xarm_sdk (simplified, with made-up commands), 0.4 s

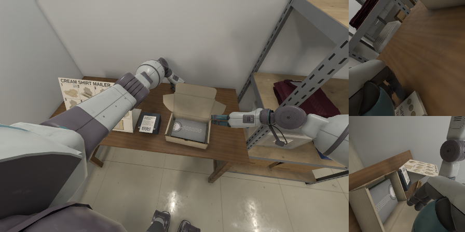R 554 -95 193, 52 30 -80, -37 92 11, 115, tips 22 -10 153, 30 125 155, 6 125 154. L 863 250 9, 27 -6 -96, 6 100 -5, 34, tips 22 -21 140, 23 -96 142, 8 -54 93. Base. Camera 102 24 755, 56 20 -80, 33 -94 0
right.set_servo_cartesian([553.6, -95.1, 192.8, 172.3, 36.3, -162.5])
right.set_gripper_position(818)
right.move_thumb(21.5, -9.6, 153.1)
right.move_index(29.6, 125.4, 154.8)
right.move_middle(5.8, 125.4, 154.3)
left.set_servo_cartesian([862.9, 249.9, 9.0, -177.2, 15.7, 177.4])
left.set_gripper_position(244)
left.move_thumb(21.6, -20.6, 139.5)
left.move_index(23.2, -96.1, 141.9)
left.move_middle(8.4, -54.4, 92.9)
base.move(0.0, 0.0, 0.0)

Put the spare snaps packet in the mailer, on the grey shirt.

right.set_servo_cartesian([554.6, -95.2, 191.6, 172.2, 36.2, -162.5])
right.set_gripper_position(817)
right.move_thumb(21.5, -9.7, 153.4)
right.move_index(29.7, 125.2, 154.9)
right.move_middle(5.8, 125.3, 154.2)
left.set_servo_cartesian([862.6, 249.3, 1.8, -177.3, 15.5, 177.5])
left.set_gripper_position(69)
left.move_thumb(25.3, -44.1, 134.7)
left.move_index(26.8, -73.0, 135.4)
left.move_middle(8.4, -54.2, 86.8)
